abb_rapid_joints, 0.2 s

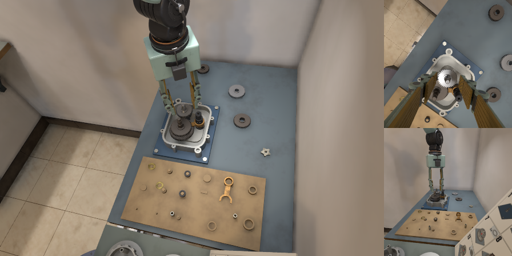R joints 26 39 113 0 29 -57, 662 -315 113, 0 0 -100, 50 -87 0, 59. Torso joints 155. Camera 213 -510 733, 50 20 -84, 23 -97 -10
MoveAbsJ [26.5,38.7,112.7,0.1,28.5,-56.5], vmax, fine, tool0;
g_MoveTo 59.3;
Set_torso [155.0];

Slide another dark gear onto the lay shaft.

MoveAbsJ [26.6,37.3,112.2,0.1,30.5,-56.6], vmax, fine, tool0;
